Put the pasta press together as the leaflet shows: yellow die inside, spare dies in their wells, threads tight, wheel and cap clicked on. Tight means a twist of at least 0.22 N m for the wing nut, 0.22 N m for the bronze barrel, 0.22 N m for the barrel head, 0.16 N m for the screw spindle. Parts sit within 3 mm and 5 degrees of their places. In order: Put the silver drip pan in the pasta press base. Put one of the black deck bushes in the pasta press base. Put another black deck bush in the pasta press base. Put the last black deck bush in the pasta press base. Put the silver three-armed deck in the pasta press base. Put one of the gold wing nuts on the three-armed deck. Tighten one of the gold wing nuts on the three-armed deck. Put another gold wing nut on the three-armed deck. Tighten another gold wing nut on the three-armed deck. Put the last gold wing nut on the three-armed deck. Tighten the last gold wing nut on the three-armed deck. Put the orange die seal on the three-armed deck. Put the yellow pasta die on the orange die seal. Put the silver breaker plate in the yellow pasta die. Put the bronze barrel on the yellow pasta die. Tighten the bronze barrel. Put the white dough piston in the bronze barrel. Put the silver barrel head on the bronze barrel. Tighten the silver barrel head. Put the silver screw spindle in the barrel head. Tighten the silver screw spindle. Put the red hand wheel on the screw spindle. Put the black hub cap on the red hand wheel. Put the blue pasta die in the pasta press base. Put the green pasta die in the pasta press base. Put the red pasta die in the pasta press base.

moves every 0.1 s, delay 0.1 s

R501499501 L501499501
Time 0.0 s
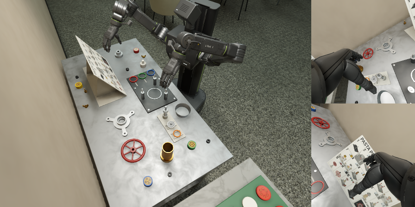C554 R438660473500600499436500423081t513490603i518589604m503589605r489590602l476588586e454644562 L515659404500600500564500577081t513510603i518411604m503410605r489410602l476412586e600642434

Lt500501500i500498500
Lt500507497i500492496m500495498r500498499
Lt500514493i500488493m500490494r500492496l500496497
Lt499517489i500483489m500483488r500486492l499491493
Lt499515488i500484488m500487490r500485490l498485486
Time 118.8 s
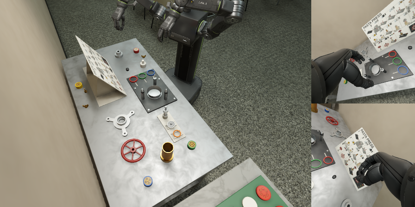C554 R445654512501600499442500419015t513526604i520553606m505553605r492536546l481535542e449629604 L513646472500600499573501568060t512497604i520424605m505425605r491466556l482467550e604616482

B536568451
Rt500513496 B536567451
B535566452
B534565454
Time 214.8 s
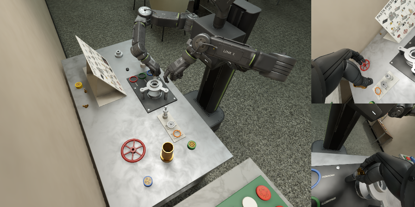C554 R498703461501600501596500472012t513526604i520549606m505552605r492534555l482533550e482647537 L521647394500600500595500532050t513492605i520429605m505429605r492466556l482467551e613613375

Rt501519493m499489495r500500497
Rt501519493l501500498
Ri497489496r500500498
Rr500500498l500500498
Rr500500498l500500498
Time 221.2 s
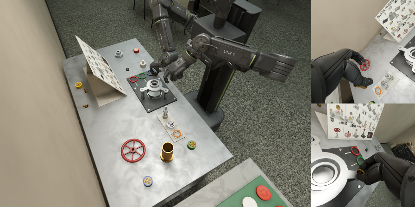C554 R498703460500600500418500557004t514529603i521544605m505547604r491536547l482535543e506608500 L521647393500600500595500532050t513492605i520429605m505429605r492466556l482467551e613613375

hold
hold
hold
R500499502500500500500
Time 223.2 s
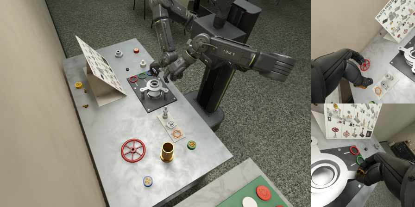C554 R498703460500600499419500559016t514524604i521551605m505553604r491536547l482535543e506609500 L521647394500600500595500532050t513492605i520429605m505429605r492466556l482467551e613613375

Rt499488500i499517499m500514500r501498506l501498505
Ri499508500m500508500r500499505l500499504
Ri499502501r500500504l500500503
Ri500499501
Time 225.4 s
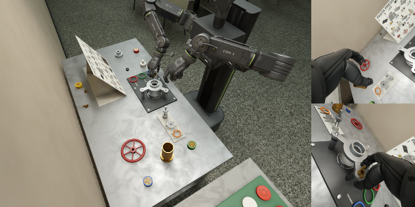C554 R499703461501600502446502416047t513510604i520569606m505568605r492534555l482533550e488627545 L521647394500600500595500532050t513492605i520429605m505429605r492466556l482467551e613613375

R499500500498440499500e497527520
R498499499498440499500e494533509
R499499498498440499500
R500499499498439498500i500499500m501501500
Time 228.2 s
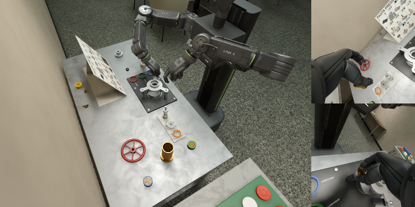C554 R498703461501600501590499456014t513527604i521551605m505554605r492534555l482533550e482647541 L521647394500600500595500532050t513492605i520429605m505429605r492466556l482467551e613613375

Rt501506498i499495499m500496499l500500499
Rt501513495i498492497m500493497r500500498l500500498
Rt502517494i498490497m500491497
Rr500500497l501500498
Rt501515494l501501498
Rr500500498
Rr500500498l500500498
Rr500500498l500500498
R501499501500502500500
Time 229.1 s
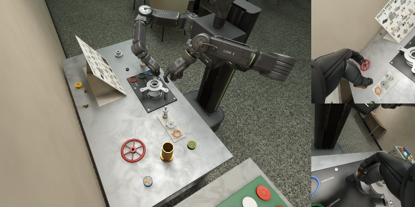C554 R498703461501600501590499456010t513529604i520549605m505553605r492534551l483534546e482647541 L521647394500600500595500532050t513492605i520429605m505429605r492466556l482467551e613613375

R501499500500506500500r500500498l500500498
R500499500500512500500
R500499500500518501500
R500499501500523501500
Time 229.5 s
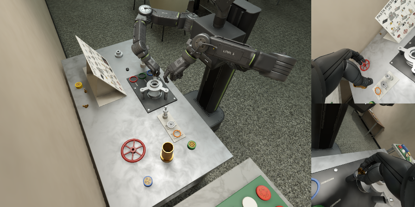C554 R498703461501600501586499449010t513529604i520549605m505553605r492534549l482534544e483647542 L521647394500600500595500532050t513492605i520429605m505429605r492466556l482467551e613613375

R500499500500525500500t501515495m500491496r500501499l500501499e504492517
R500499501499526500500
R500499500499526500500
R499499501499526500500
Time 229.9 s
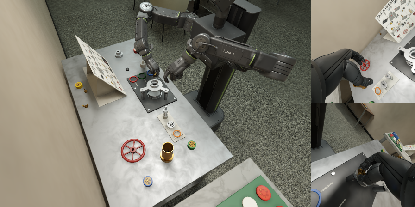C554 R498703461501600501570500428009t511529604i521549605m506554605r492534548l482535543e484645547 L521647394500600500595500532050t513492605i520429605m505429605r492466556l482467551e613613375

R499499500500526500500t504515495r500501499
R499499500500526500500i498491497m499489496
R499499500500526500500e505483508
R499499500500526500500
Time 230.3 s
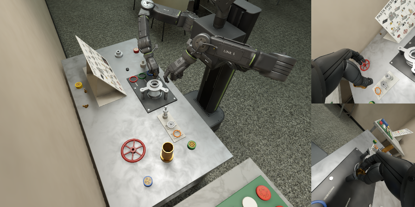C554 R498703461501600501547500412009t512530604i521549605m506554605r492535547l482535543e485642552 L521647394500600500595500532050t513492605i520429605m505429605r492466556l482467551e613613375

R499499500500526500500
R499500501500526500500
R499500501500526501500e504489503
R499499501499526501500e503495503
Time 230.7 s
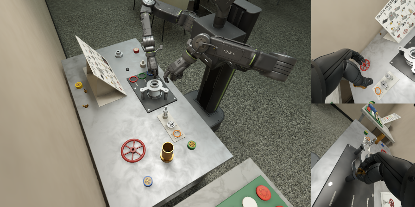C554 R498703461502600500517500402009t513529604i522549606m506553605r492535547l482535543e487635553 L521647394500600500595500532050t513492605i520429605m505429605r492466556l482467551e613613375

R498499501500526501500
R498499501500527500500
R498499501500527500500
R498499501500527501500
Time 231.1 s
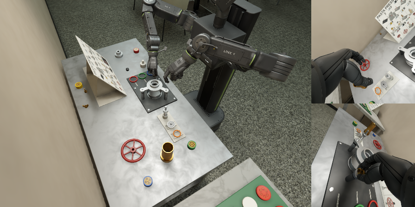C554 R498703461502600500489500401009t513529604i522549606m506553605r492535547l482535543e488635554 L521647394500600500595500532050t513492605i520429605m505429605r492466556l482467551e613613375

R498500501499526501500
R498500502500526501500t502516494i496490496m499491496r499501500
R497500502500527501500
R497500502500527501500
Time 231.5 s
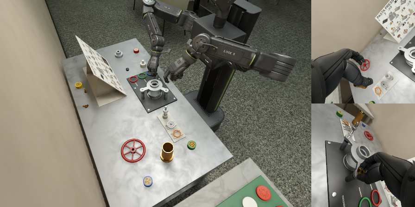C554 R499703461501600500462500408009t514529604i521550606m505552605r491536547l482535543e487636552 L521647394500600500595500532050t513492605i520429605m505429605r492466556l482467551e613613375

R497500502500527501500
R497500503500527501500e496498482
R497500503500527500500t499516494i498489496m500493497e497493479
R498500503500526500500e498490476
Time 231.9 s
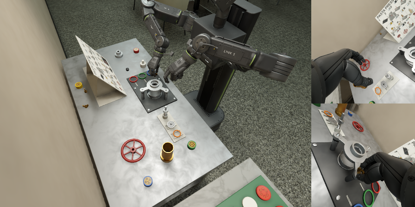C554 R498703461501600499437500422009t516529604i520551606m505551605r491536547l482535543e485636547 L521647393500600500595500532050t513492605i520429605m505429605r492466556l482467551e613613375

R498500503500526501500e499491475
R498500503500526501500e500488472
R498500503501527501500e504480469
R498500503501527500500t497516494i497488496e508472466
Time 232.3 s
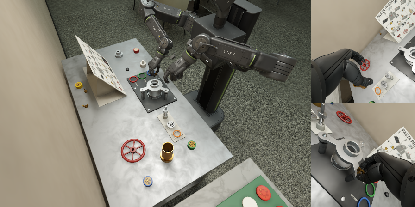C554 R499703460501600498418500442009t515529604i521550606m505551605r491536547l482535543e485633538 L521647393500600500595500532050t513492605i520429605m505429605r492466556l482467551e613613375

R498500503501527500500e512467464
R498500504501527501500e515466463
R497500504501527501500e517466462
R498500505501527501500e520466462
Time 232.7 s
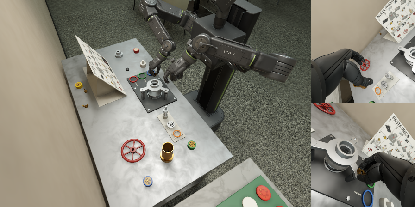C554 R499703460501600499407500464009t513529604i522549606m505551605r491536547l482535543e488625530 L521647393500600500595500532050t513492605i520429605m505429605r492466556l482467551e613613375

R498500505501527501500e523467462
R498500505501527501500e526469463
R498500505501527501500e528471464
R498500505501527501500e525478468
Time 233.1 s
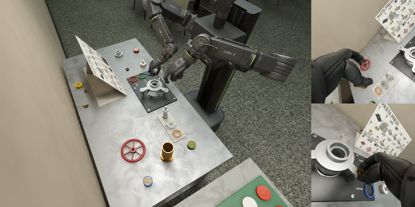C554 R498703460500600499400500492009t512528604i522548606m505551605r491536547l482535543e494615518 L521647393500600500595500532050t513492605i520429605m505429605r492466556l482467551e613613375

R498499505501527500500t501518494i497491496m500495498e518487474
R499499505501527500500
R499499506501526500500e508498481
R500500505501526501500e513495479
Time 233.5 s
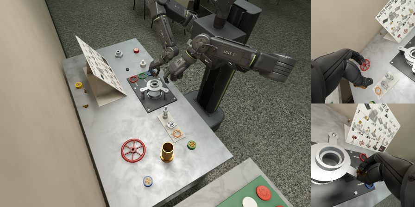C554 R498703460500600499402500521010t512527605i521548605m505550604r491536547l482535543e501609509 L521647393500600500595500532050t513492605i520429605m505429605r492466556l482467551e613613375

R500500504501526501500t501519493m500498499e513496480
R500500504501527501500e511498482
R500500504500527500500e513497482
R499500504500524500500e513496483
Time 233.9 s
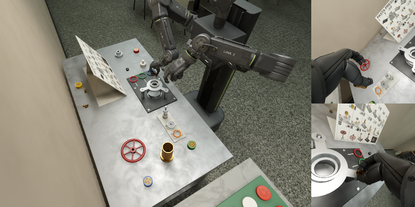C554 R498703460499600499412500547010t511527605i521548605m505550604r491536547l482535543e504608503 L521647393500600500595500532050t513492605i520429605m505429605r492466556l482467551e613613375

R499500504500520500500t504520493
R499500504501514500500
hold
hold
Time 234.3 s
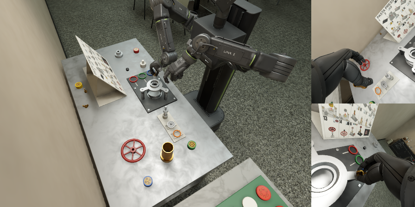C554 R498703460499600499423500564010t511526605i521548605m505550604r491536547l482535543e507607499 L521647393500600500595500532050t513492605i520429605m505429605r492466556l482467551e613613375

hold
hold
Rt506520492
R499499504
hold
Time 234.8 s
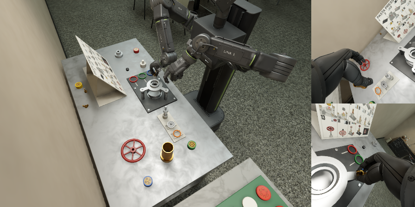C554 R498703460499600499424500566010t511526605i521548605m505550604r491536547l482535543e507608499 L521647393500600500595500532050t513492605i520429605m505429605r492466556l482467551e613613375

R499498504
R499497504
hold
R500500502500500500500
R500500503
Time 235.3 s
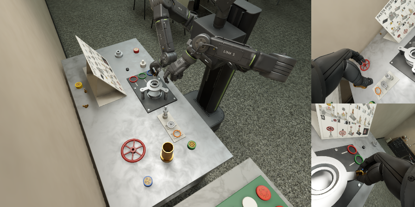C554 R498703460499600499424500566010t512526604i521548605m505550604r491536547l482535543e507608499 L521647393500600500595500532050t513492605i520429605m505429605r492466556l482467551e613613375

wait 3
Rt506521493m500498500
R500500502500500500500
hold
hold
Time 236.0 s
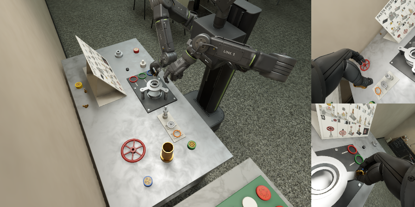C554 R498703460500600499424500566010t512526605i521548605m505550605r491536547l482535543e507608499 L521647393500600500595500532050t513492605i520429605m505429605r492466556l482467551e613613375

Ri497490496
hold
Rt503511497i498495498m500499499
Rt501500500i501500500m500499500
Rt500499500i500501500m500501500
Rt500499500i500502500m500502500
Rt500499500i500503500m500503500
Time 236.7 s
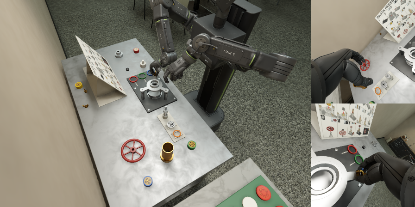C554 R498703461500600499425500566013t512524605i521549605m505550605r491536547l482535543e507608499 L521647394500600500595500532050t513492605i520429605m505429605r492466556l482467551e613613375

Rt501498499i500503500m500504500
Rt501493499i500509500m500509500r500500501l500500502
Rt501487499i499514500m500513500r500498505l500499503
R501499501i499514500m500512501r500499504l500499505
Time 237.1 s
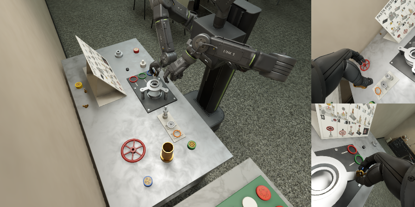C554 R498703461500600499425500566029t512518604i521558605m505560605r491535549l482534544e507608499 L521647394500600500595500532050t513492605i520429605m505429605r492466556l482467551e613613375

Rt500493500l500499504
Rm500504500r501499503
hold
Rr500499503l500500501
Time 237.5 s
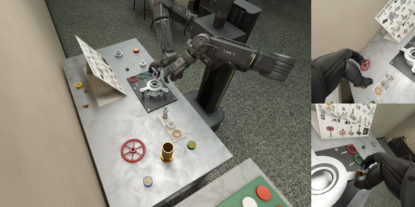C554 R498703461500600499424500566044t512510604i520567605m506567605r492534553l482533548e507608499 L521647394500600500595500532050t513492605i520429605m505429605r492466556l482467551e613613375

Rr500500502l501499502
R500496502
R500491503e506492502
R500486503501497501500e509488505
R499484503501492501500e509487508
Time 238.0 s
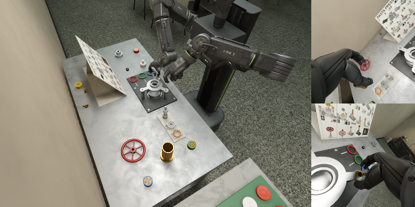C554 R498702461500600499424500565045t512510604i520567605m506568605r492534555l482532550e507607499 L521647394500600500595500532050t513492605i520429605m505429605r492466556l482467551e613613375

R499485502501486500500e505488511
R498488501500481500500
R498491502500478500500
R498493502500476500500
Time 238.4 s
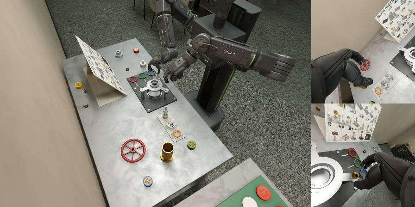C554 R497697461499600500414499551045t512510604i520567605m506568605r492534555l482532550e510602503 L521647394500600500595500532050t513492605i520429605m505429605r492466556l482467551e613613375

R499494502500476500500
R499494501500476500500
R499495501500476500500
R498496501500476500500e487503523
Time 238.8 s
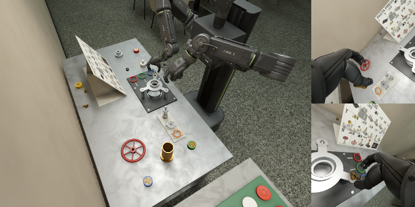C554 R497695461499600500404499529045t512510604i520567605m506568605r492534555l482532550e510601507 L521647394500600500595500532050t513492605i520429605m505429605r492466556l482467551e613613375

R498497502500476500500e484506525
R498497502500476500500e482509527
R498497502500476500500e484508527
R498497501500476500500
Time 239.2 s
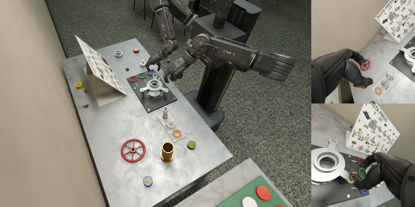C554 R496695461499600500400499503045t512510604i520567605m506568605r492534555l482532550e506601515 L521647394500600500595500532050t513492605i520429605m505429605r492466556l482467551e613613375

R499497501500476500500
R499496501499476500500
R499496502500476500500e486511530
R498496502500476500500e482518534
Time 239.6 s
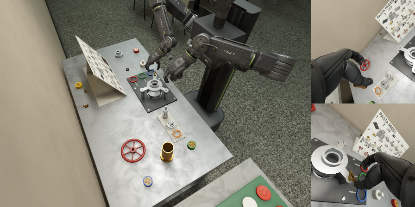C554 R496694461499600500403499477045t512510604i520567605m506568605r492534555l482532550e502603523 L521647394500600500595500532050t513492605i520429605m505429605r492466556l482467551e613613375

R498497502500476499500e479523535
R498497501500477500500e481525535
R498497501499477500500e482526534
R499497501499476500500e484528534
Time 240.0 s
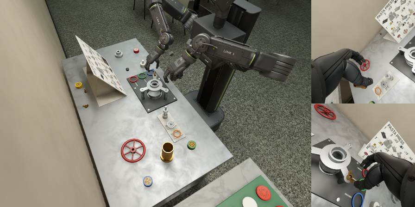C554 R495693462500600500412500453045t512510604i520567605m506568605r492534555l482532550e497609533 L521647394500600500595500532050t513492605i520429605m505429605r492466556l482467551e613613375

R499497501500477500500e486527532
R498497502500479500500e490524528
R499497502500483500500
R499497501500487500500
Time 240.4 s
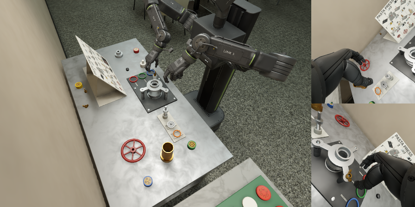C554 R494692462500600500426500432045t512510604i520567605m506568605r492534555l482532550e493617543 L521647394500600500595500532050t513492605i520429605m505429605r492466556l482467551e613613375

R500498501500491500500
hold
hold
hold
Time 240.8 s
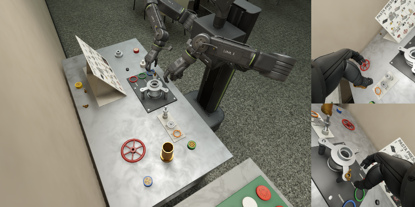C554 R494691462500600500433500425045t512510604i520567605m506568605r492534555l482532550e492619547 L521647394500600500595500532050t513492605i520429605m505429605r492466556l482467551e613613375

hold
Ri500501500
Rt513507501i500509500m500503501r500500501
Rt535524495i501524496m500517502r499500513l500499503
Rt545543482i501539487m499536498r496522540l497506524
Rt533556467i502542478m498550485r492565540l490535537
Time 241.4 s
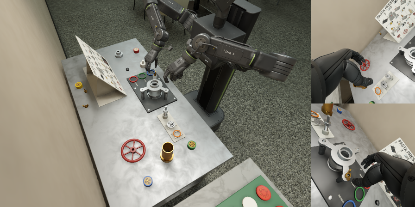C554 R494691462500600500434500425046t526517605i521577605m506573606r492533558l482532551e492619547 L521647394500600500595500532050t513492605i520429605m505429605r492466556l482467551e613613375

Rt499558461i501529481m498539483r494582516l481563522
Rt488539472m499521487r497569487l485561501
Rt489519485m500509492r501526488l493533491
Rt498502499i497492508m500498501r501506495l499511493
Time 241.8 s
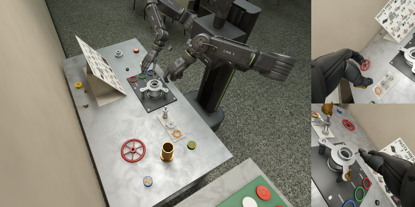C554 R494691462500600500434500425025t550584564i522619583m504623591r485616588l465593580e492619547 L521647394500600500595500532050t513492605i520429605m505429605r492466556l482467551e613613375

Rt499488508i492467522m499467515r501480512l500497502
Rt491475512i492440524m500427505r503443510l506470510
Rt480465507i496433513m501421474r505422482l514441495
Rt472463496i499455502m502447458r505439460l515444474
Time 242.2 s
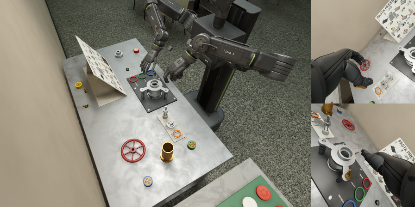C554 R494691462500600500433500425002t546576572i515590604m503590605r487594599l466589583e492619547 L521647394500600500595500532050t513492605i520429605m505429605r492466556l482467551e613613375

Rt479474494r503473459l506466464
Rt489486496i500494499l504491477
Ri500497499l503500490
R501500501499500500500t499498499r500500497l501500496
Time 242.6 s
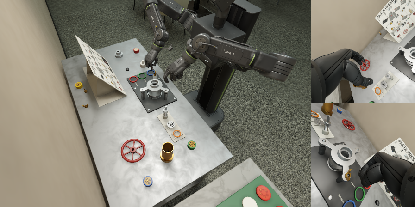C554 R494691462500600500433500425000t521539569i514544606m505537564r492534558l480532554e492619547 L521647394500600500595500532050t513492605i520429605m505429605r492466556l482467551e613613375

R501503501497500501500t498498499m500500499
R502506502495500503500i500499500r500500499
R503509503493500506500
R503512503491500508500
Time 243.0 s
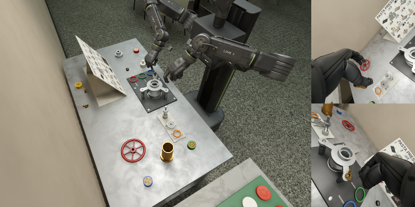C554 R494692462498600497434497425000t518537568i514541605m505537562r492534555l481532550e491621549 L521647394500600500595500532050t513492605i520429605m505429605r492466556l482467551e613613375

R504515503491499508500
R504516502492499506500
R503516501
R502514501497500502500
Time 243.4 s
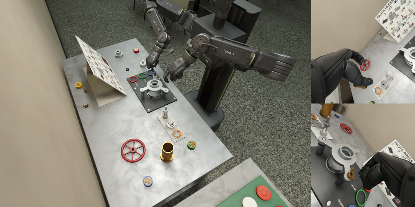C554 R495696462490599489435486426000t518537568i514541605m505537562r492534555l481532550e489626549 L521647394500600500595500532050t513492605i520429605m505429605r492466556l482467551e613613375

R501512501e494517499
R501508501e495516501
R501505501
hold
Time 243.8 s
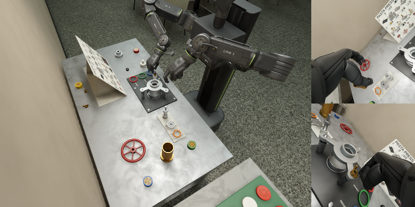C554 R495701462489598487435483426000t518537568i514541605m505537562r492534555l481532550e487631549 L521647394500600500595500532050t513492605i520429605m505429605r492466556l482467551e613613375

hold
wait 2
R501500501
R502500504
R504500506
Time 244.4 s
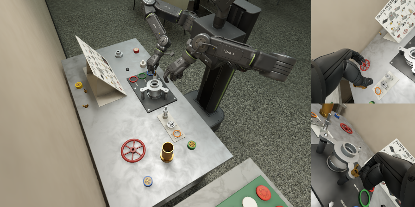C554 R495701462489598487435483426000t518537568i514541605m505537562r492534555l481532550e487633550 L521647394500600500595500532050t513492605i520429605m505429605r492466556l482467551e613613375

R504499506
R504499505
R503500503
R503500502
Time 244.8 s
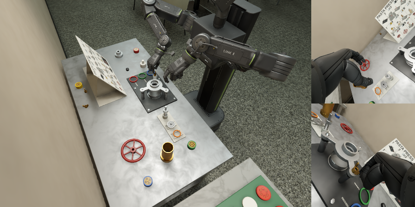C554 R496701464489598487435483426000t518537568i514541605m505537562r492534555l481532550e487633551 L521647394500600500595500532050t513492605i520429605m505429605r492466556l482467551e613613375

hold
hold
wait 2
R501499501500494500500
R501499501499487500500e503510519
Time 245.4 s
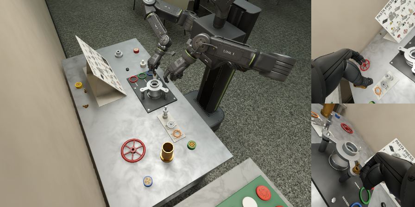C554 R497701464489598487435483426000t518537568i514541605m505537562r492534555l481532550e487633551 L521647394500600500595500532050t513492605i520429605m505429605r492466556l482467551e613613375

R500499501499480499500e505513527
R500500501500476499500e506514529
R499499501500475500500e507512526
R500499501500474500500e506511522
